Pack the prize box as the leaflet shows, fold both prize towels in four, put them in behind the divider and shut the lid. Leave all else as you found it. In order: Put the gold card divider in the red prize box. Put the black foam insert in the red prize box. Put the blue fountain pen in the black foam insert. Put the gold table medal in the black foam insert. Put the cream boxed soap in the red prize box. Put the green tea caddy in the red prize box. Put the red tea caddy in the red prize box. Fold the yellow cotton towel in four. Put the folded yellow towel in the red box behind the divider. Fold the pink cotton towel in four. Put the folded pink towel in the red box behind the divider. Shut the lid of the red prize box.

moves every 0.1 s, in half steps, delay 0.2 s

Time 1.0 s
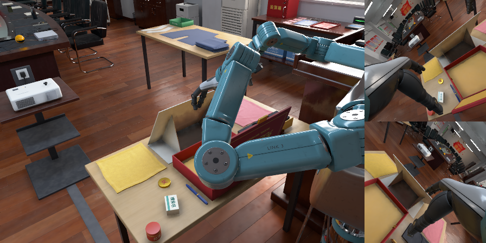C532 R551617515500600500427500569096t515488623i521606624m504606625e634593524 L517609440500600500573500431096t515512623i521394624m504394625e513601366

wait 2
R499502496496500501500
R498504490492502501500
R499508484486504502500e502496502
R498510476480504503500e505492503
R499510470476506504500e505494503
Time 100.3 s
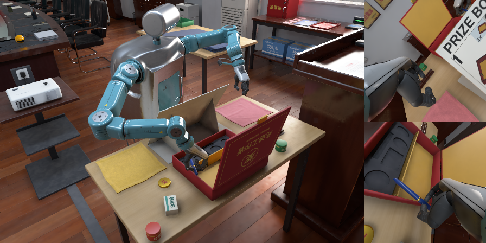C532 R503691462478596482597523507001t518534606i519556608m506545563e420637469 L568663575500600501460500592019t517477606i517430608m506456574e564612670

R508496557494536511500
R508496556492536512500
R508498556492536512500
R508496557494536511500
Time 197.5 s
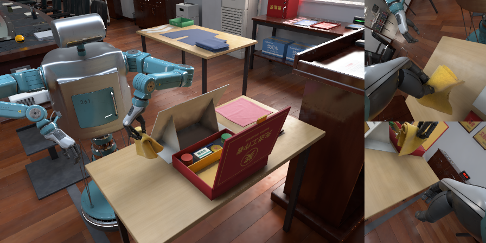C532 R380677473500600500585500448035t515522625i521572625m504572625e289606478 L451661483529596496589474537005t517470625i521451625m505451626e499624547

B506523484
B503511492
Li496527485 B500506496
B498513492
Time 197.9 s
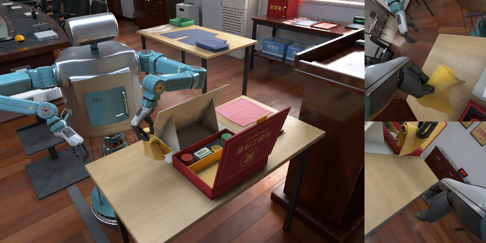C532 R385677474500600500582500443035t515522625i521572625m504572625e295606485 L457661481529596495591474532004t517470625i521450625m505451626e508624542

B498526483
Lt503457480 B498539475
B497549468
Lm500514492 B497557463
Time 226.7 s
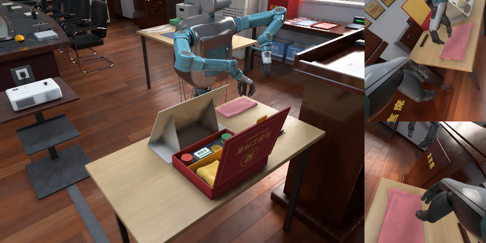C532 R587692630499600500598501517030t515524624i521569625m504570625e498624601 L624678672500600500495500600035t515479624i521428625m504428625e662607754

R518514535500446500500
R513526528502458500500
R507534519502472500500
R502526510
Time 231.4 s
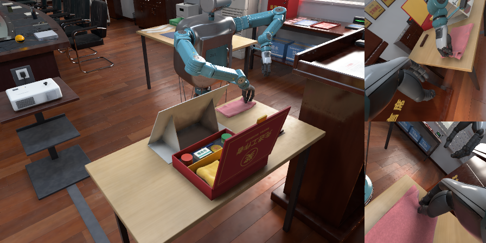C532 R592708637500600500582500558000t514535625i521549625m504550625e510633604 L624678672500600500495500600035t515479624i521428625m504428625e662607754

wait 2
R484488491
R470470479
R461454472
R458446471
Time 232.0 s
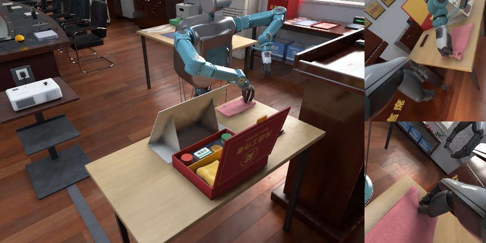C532 R590706635500600500582500558000t514535625i521549625m504549625e506631602 L624678672500600500495500600035t515479624i521428625m504428625e662607754

R456442469
R456444467
R451452466500498502500e445472497
R449466462e445478499
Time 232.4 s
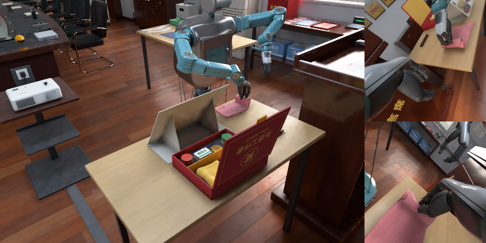C532 R581695629500600500582500558000t514535625i521549625m503549625e494626601 L624678672500600500495500600035t515479624i521428625m504428625e662607754

R448492460
R449516462
R451532466
R454542467
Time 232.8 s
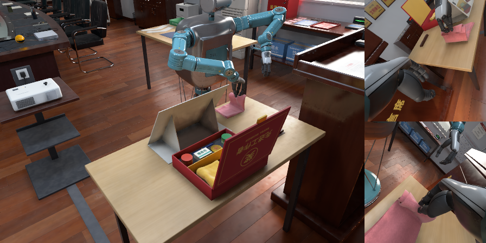C532 R571690621500600500581500558000t514535625i521549625m503549625e483624601 L624678672500600500495500600035t515479624i521428625m504428625e662607754

R456546469
R456546469
R461540474
R470532479
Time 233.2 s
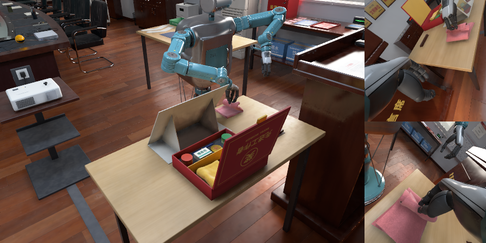C532 R561699614500600500581500558000t514535625i521549625m503549625e475629603 L624678672500600500495500600035t515479624i521428625m504428625e662607754

R483518487e492500503
hold
hold
hold
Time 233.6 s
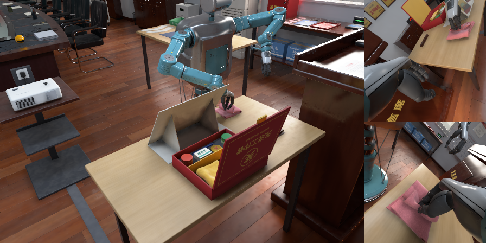C532 R556704610500600500581500558000t514535625i521549625m503549625e473629604 L624678672500600500495500600035t515479624i521428625m504428625e662607754

hold
Rt505535483i497479489m501492495
Rt502514494i500499498m501507499
Rt501487500i500523502m501520501
Rt501477500i500527500m501523501
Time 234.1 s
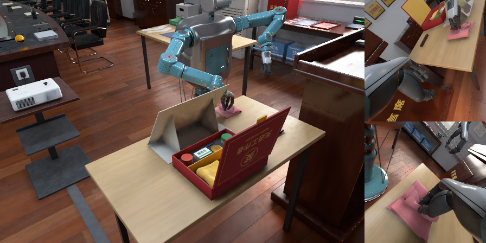C532 R556704610499600500581500558000t514536625i522550625m503550625e473629604 L624678672500600500495500600035t515479624i521428625m504428625e662607754

Rt501475500i499524499m501520501
Rt500486500i499521497m500520499
Rt500496500i499515497m500516499
Rt500501500i499510498m500512499
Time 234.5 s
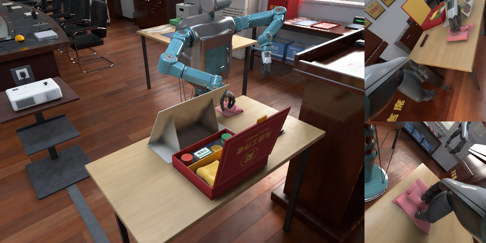C532 R556704610499600500581500558045t515515624i521576625m504574625e473629604 L624678672500600500495500600035t515479624i521428625m504428625e662607754

hold
Ri500500501m500501501
Ri500497501m500498501
Ri500495501m500497501
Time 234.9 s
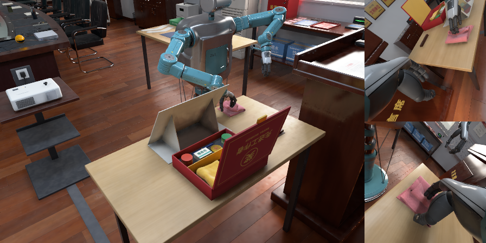C532 R556704610499600500581500558059t515514624i520588623m504588624e473629604 L624678672500600500495500600035t515479624i521428625m504428625e662607754

Ri500495501m500496500
Ri501495501m500495500
Ri501495501m500495500
Ri501495501m500496501
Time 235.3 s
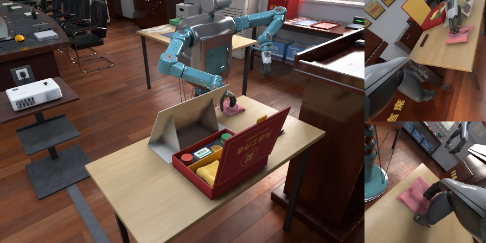C532 R556704611499600500581500558054t515514624i521583625m504584625e473629604 L624678672500600500495500600035t515479624i521428625m504428625e662607754

Ri500496501m500496501
hold
Ri500498500
hold
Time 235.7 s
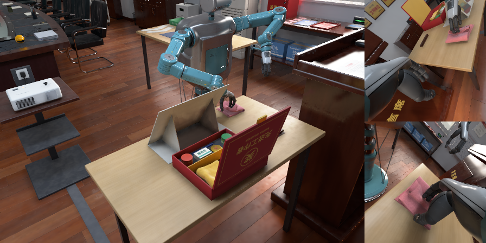C532 R556704611499600500581500558049t515515624i521578626m504579626e473629604 L624678672500600500495500600035t515479624i521428625m504428625e662607754

R500490500
R502470502m499500500
R514458510492500503500
R533462525479502510500i500501500
R547474537472502513500m500501500
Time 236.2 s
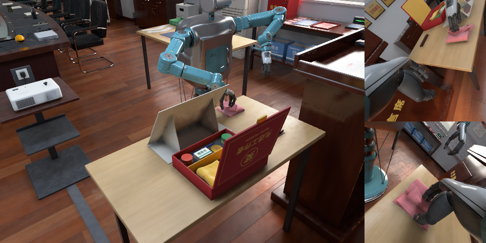C532 R557699611499600498581502558048t515515624i521578626m504578626e473627603 L624678672500600500495500600035t515479624i521428625m504428625e662607754

R554484539470502513500
R544496533476502512500i500501500e577474489
R533508525483502509500
R519512515489502506500
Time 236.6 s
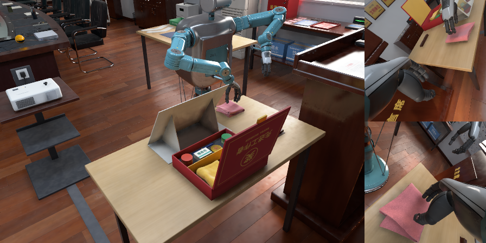C532 R566695618489597479581521555049t515515624i521579626m504579626e487621601 L624678672500600500495500600035t515479624i521428625m504428625e662607754

hold
hold
hold
R507516507500506500500
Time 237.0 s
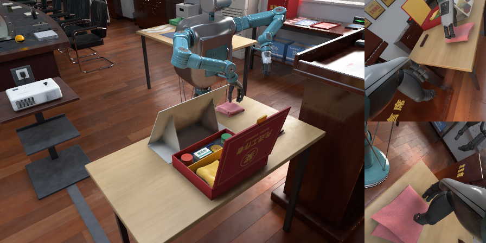C532 R568697620486595474581526553049t515515624i521579626m504579626e492620600 L624678672500600500495500600035t515479624i521428625m504428625e662607754

R514532512500514500500
R514542512500514500500
R510540510500512500500
R505536507
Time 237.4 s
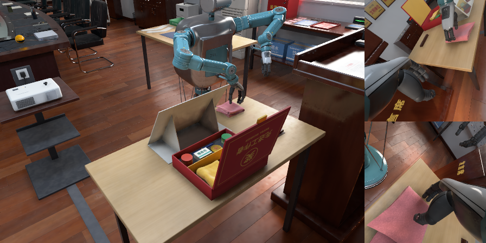C532 R570702621484596475584526547049t515515624i521579626m504579626e495624600 L624678672500600500495500600035t515479624i521428625m504428625e662607754

R502530502
R500518500
hold
Ri500504500
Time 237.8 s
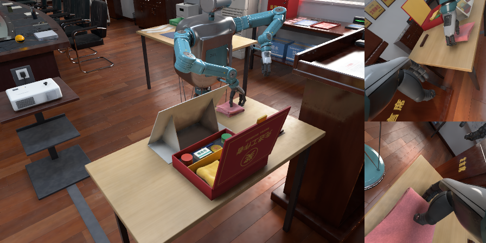C532 R572707623484596476586525545048t515514624i521576625m504579626e497627601 L624678672500600500495500600035t515479624i521428625m504428625e662607754

R495510497
Ri500505501
Rt500505500i500497501m500494500
R496506499
Rt500505500i500496500m500494499
R495506497t500504500i500495500m500494500
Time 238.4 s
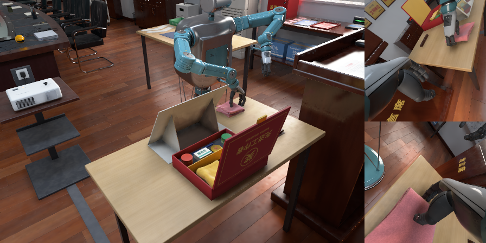C532 R572707623485596476586525545045t515516624i521575625m504576626e497627601 L624678672500600500495500600035t515479624i521428625m504428625e662607754

Rt500504500m500494500
R498502498t500504500i500496500m500495500
Rt500505500i501496501m500494500
R498504498t500505500i501496500m500494500
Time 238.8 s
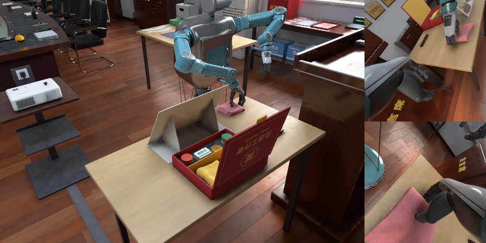C532 R571708623484596476586526545034t515520625i521570625m504569626e497627601 L624678672500600500495500600035t515479624i521428625m504428625e662607754

R498504498500500500500t500506500i500495500m500494500
Rt500506500i500494500m500494500
Rt500506500m500494500
R500504500t500507500i500495500m500494500
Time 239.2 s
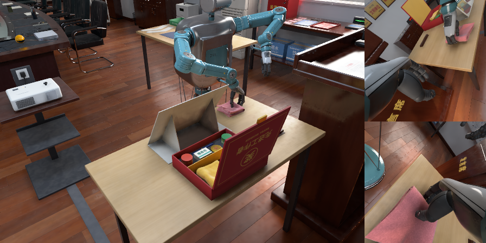C532 R571708622484596476586526544024t515524625i521565625m504562626e496627601 L624678672500600500495500600035t515479624i521428625m504428625e662607754

R500504500t500508500i500494500m500494500
Rt500506499i500494500m500494499
R498504498t500504499i500494500m500493499
Ri500493499m501493499
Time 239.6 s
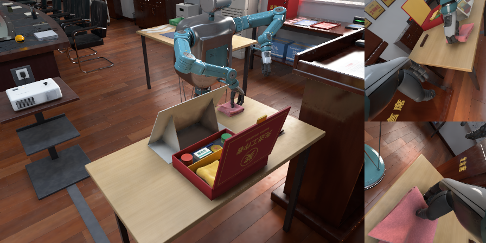C532 R571708622484596476586526544015t515527626i521559626m504556626e497627601 L624678672500600500495500600035t515479624i521428625m504428625e662607754

Ri500492499m501493499
R498506498i500493499
Ri500493498
R498504498t501521495i499490496m500494497
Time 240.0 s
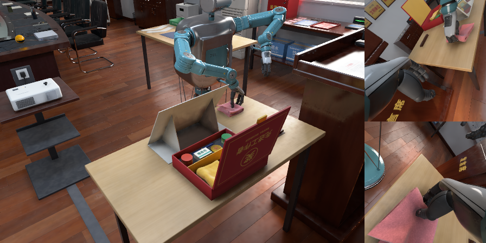C532 R571708622484596475586526544011t515526626i522553626m504550626e497628601 L624678672500600500495500600035t515479624i521428625m504428625e662607754

Rt503535488i497482491m501489494
Rt505544480i497476487m501486491
Rt505543480i496477487
hold
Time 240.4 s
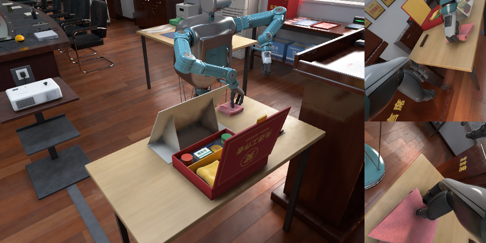C532 R571708622484596475586526544006t515529625i522549625m506550626e497628601 L624678672500600500495500600035t515479624i521428625m504428625e662607754

Rm500485492
R500500500i497476487 L504500497
R500478500t505542480 L515500481
R500452500i497475487 L528500463
R500430500m501485491 L543500444e497484462
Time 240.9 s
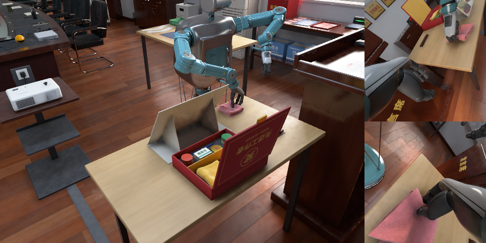C532 R571708622483596475586526544005t515530625i521550625m504549626e496627601 L625678672500600500495500600035t515479624i521428625m504428625e662607753

R500420500 L553500432
R500416500t506543480i497475486 L556500427
R502418500 L553500430
R509416494500498498500 L543498444
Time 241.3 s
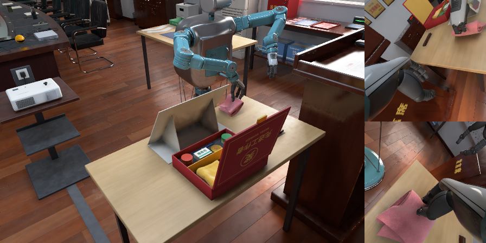C532 R571693622484596475586526545004t514529625i521549625m504549626e493619600 L634678659500600501495499600035t515479624i521428625m504428625e661604744

R518416489501494492500e494458503 L532498460
R541422479501490484500 L517500479
R561430467500486476500
R572438461499482470500 L502500500
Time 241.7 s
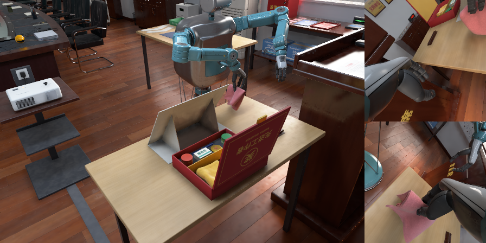C532 R574675621489596475585522547004t515530625i521549625m504549626e492611601 L642678649500600501495499600035t515479624i521428625m504428625e661604738

R573444463499482470500
R558456470500486476500
R541468477501490482500
R520484488500494490500
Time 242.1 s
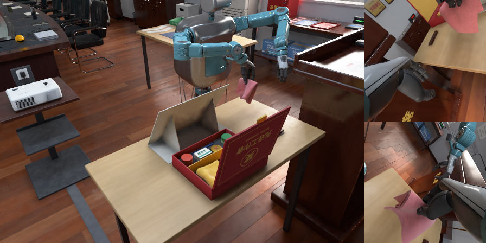C532 R590662613511596475582505557004t515531625i521550626m504549626e495612601 L643678648500600500495500600035t515479624i521428625m504428625e661604738

R508496497499498496500
hold
hold
hold
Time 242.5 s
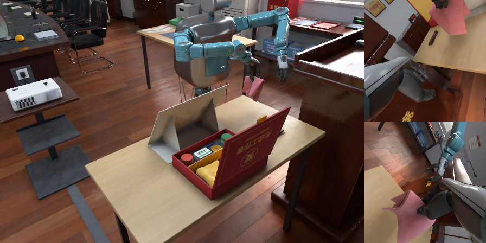C532 R594659611518595476580500560004t515531625i521550626m504549627e496613601 L643678648500600500495500600035t515479624i521428625m504428625e661604738

hold
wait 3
B501499500
B502494500
B505487500
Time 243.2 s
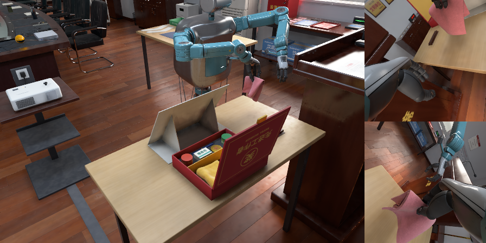C532 R594659611518595476580500560004t515531625i521550626m504549627e496613600 L643678648500600500495500600035t515479624i521428625m504428625e661604738

B508480500
B512473500
B515466500
B517460500
